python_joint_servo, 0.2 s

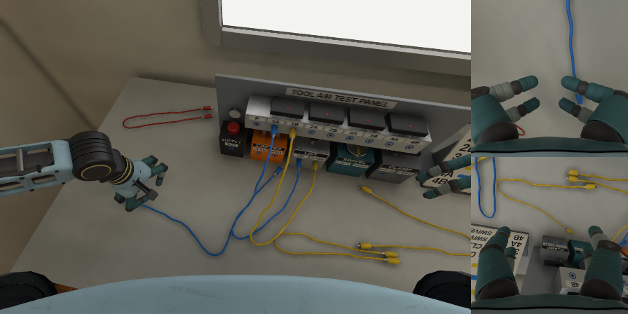R joints 115 113 -112 126 83 -97 -75, 302 -450 191, 0 0 -100, 0 100 0, 112, tips 19 -66 131, 19 66 131, -19 66 131, -19 -66 131. L joints 71 73 -103 131 60 -61 28, 355 222 54, 14 -12 -98, -79 58 -19, 28, tips 19 22 109, 19 -22 109, -19 -22 109, -19 21 109. Torso joints 753. Base. Head 0 60. Camera 119 -1 617, 51 0 -86, 0 -100 0
right.servo_j([2.012, 1.965, -1.948, 2.197, 1.457, -1.695, -1.316])
right.gripper.move(0.112)
right.move_thumb(0.019, -0.066, 0.131)
right.move_index(0.019, 0.066, 0.131)
right.move_middle(-0.019, 0.066, 0.131)
right.move_ring(-0.019, -0.066, 0.131)
left.servo_j([1.241, 1.270, -1.790, 2.281, 1.047, -1.068, 0.494])
left.gripper.move(0.028)
left.move_thumb(0.019, 0.022, 0.109)
left.move_index(0.019, -0.022, 0.109)
left.move_middle(-0.019, -0.022, 0.109)
left.move_ring(-0.019, 0.021, 0.109)
torso.move(0.753)
base.move(0.000, 0.000, 0.000)
head.move(-0.002, 1.040)

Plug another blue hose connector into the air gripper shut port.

right.servo_j([2.012, 1.963, -1.949, 2.196, 1.457, -1.694, -1.315])
left.servo_j([1.210, 1.322, -1.790, 2.215, 1.127, -1.147, 0.646])
